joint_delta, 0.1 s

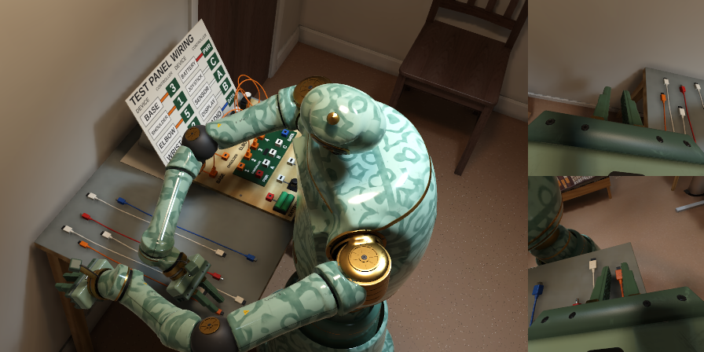R joints 78 6 -96 72 148 -83 110, 365 92 36, -66 44 -61, 56 83 -1, 20. L joints 94 22 -108 75 40 -28 -109, 717 44 103, 70 -43 -57, -53 -85 -2, 20. Torso joints 230. Base. Camera 474 860 1433, -15 -63 -76, -99 13 9

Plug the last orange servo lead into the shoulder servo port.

R497502502501494505496500 L500499500501499496501500 B500500500
